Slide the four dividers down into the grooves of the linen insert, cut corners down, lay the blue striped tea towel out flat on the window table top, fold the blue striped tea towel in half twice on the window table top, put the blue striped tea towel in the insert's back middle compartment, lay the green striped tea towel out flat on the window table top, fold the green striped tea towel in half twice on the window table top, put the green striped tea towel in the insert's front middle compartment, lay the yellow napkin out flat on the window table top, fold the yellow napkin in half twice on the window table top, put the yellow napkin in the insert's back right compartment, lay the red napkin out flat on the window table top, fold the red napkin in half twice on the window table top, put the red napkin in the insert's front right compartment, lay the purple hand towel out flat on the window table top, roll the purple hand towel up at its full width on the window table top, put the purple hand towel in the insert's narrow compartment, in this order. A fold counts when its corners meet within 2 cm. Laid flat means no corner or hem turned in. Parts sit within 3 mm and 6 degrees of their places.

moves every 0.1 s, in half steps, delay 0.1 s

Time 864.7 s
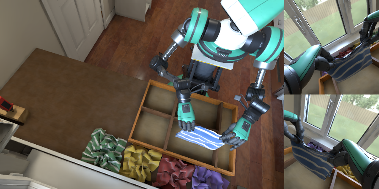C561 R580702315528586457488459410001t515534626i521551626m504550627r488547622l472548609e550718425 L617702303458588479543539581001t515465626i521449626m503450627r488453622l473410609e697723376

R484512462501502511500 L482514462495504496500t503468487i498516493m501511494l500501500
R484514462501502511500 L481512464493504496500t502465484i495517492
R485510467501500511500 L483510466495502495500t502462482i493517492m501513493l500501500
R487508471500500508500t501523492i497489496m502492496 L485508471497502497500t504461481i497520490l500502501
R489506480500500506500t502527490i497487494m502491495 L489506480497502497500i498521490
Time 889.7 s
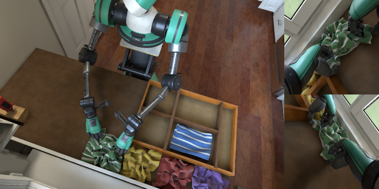C561 R461755327500600499525499403023t515528624i521566625m504565625r488561622l472562610e438713432 L496754309505600506558492581042t515481624i521425625m504424626r488424622l473422609e565711388

Lt500498500i500503500m500503500r500503500l500502500
Lt500495500i500505500m500505500r500505500l500505500
Li500505500m500505500r500505500
Lt500496500i500505500m500505500r500505500l500505500
Lt500496500i500505500m500505500r500505500l500505500
L499498498t500496500i500505500m500505500r500505500l500505500
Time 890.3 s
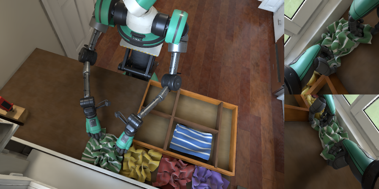C561 R461755327500600499525499403023t515528624i521566625m504565625r488561622l472562610e438713432 L496754309504600506558493581031t515477624i521431625m504429625r488430622l473427609e565711388

Lt500496500i500505500m500505500r500505500l500505500
Lt500496500i500505500m500505500r500505500l500505500
Lt500496500i500505500m500505500r500505500l500505500
Lt500495500i500505500m500505500r500505500l500505500
L499500498t500495500i500505500m500506500r500505500l500505500
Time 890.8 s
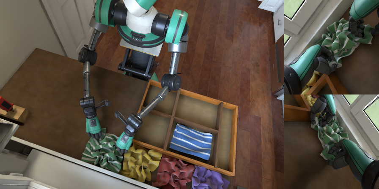C561 R461755327500600499525499403023t515528624i521566625m504565625r488561622l472562610e438713432 L496754309504600506558492581018t515471624i521439626m504438626r488438622l472436609e564711388

Lt500495500i500506500m500506500r500505500l500505500
Lt500495500i500506500m500506500r500505500l500505500
L498498499t499495500i500506500m500506500r500505500l500506500
Lt499495500i500506499m500506500r500505500l500506500
Lt500494499i500507498m500506499r500505500l501506500
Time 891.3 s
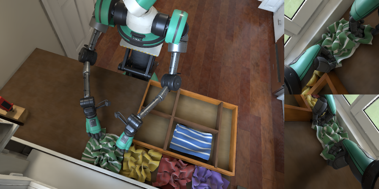C561 R461755327500600499525499403023t515528624i521566625m504565625r488561622l472562610e438713432 L495753309504600506558493581001t515463625i521447626m504447626r488447622l472445609e564710388

L498502499t500493499m500506499r500505500l501505500
Li499504499m500503499
L498500499t501486496i499507498m500504498
L499500498t502479492i499512495m501506496
Lt502477491i499513495m501507496
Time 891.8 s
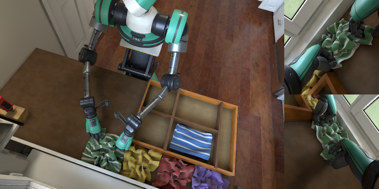C561 R461755327500600499525499403023t515528624i521566625m504565625r488561622l472562610e438713432 L495753309504600506558493581000t515463626i521448626m503450626r488453622l473451609e564710388

L499500498t502478492
hold
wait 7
L499502498
hold
hold
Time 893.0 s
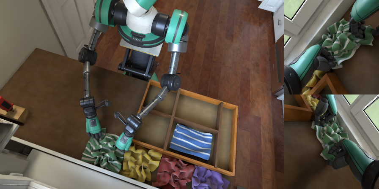C561 R461755327500600499525499403023t515528624i521566625m504565625r488561622l472562610e438713432 L495754308504600506558492581000t515462625i522448626m504450626r488453622l473451609e563710387

hold
Rt500504499i500497500m500499500
Rt501509498i500495499m500498500
Rt501510498i500494499m500497500r500499500
Ri500495499l500499500
R499506502t500504499m500498500r500498500
Rt500503499i500496499m500498499r500498500l500498500
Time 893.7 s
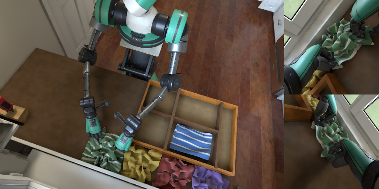C561 R461755327500600499525499403010t516537623i521562625m504562625r488560622l472561610e438713432 L495753308504600506558492581000t515462625i522448626m504450626r488453622l473451609e563710387

Rt500503499r500498500
hold
R499506502m500499500
hold
R499506502i500498500
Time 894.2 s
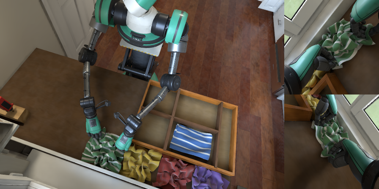C561 R461755327500600499525499403005t516540622i521559624m504560624r488558622l472560610e438713432 L495753308504600506558492581000t515462625i522448626m504450626r488453622l473451609e563710387

Rt500501500l500499500
Ri500498500m500499500r500499500
R499508502t500502500i500498500
Rr500499500
Ri500497500m500499500r500499500l500499500
hold
Rt500502499m500499500r500499500l500499500
Ri500497499m500498500r500499500l500499500
Rr500499500
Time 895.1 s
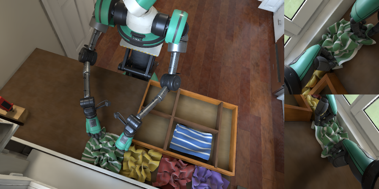C561 R461755327500600499525499403002t516541622i521558625m504559624r488556622l472558610e438713432 L495753308504600506558492581000t515462625i522448626m504450626r488453622l473451609e563710387

hold
hold
Rt501510497i499494498m500497499 Lt503470487i497517493m501509495
Rt502519492i499489496m500495498 Lt504466483i497520491m501511494
Rt502521490i499487495m500494497 Lt504465483i497520491
Rt502521490r500499500l500499500
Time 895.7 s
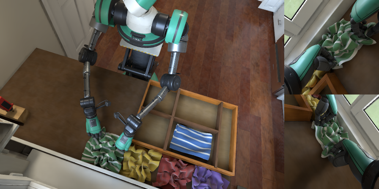C561 R461755327500600499525499403000t516543621i521557624m504557624r488555622l472557610e438713432 L495753308504600506558492581000t515462625i521448626m505450626r488453622l473451609e563710387

Ri500486495m501494497
Rr500499500l500499500
Rt502521490m501493498r500499500l501499500
Ri498485495r500499500
Rt502521490i498485494m500493497r500499500l500499500
Rm500493497r500498500l500498500
R498508501t503522489i498484494m500492497 L500500500
R496500501 L498492499
R493490502502502501500 L498484501498498501500
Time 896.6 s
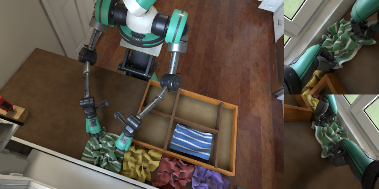C561 R461755327500600499525499403000t516544622i521556625m504555625r488552622l472554610e438713432 L495753308504600506558493581000t515462625i521448626m505450626r488453622l473451609e563710387

R491474502t503523489r500499500l500499500 L498472501495496503500
R491458504500504500500i500483493 L499464504495496503500
R486446506500506500500 L498452508493496504500
R481444509498506501500m501492496r500499500l500499500 L497448510492496506500
R476444510496508501500t503523489 L498450514492496506500
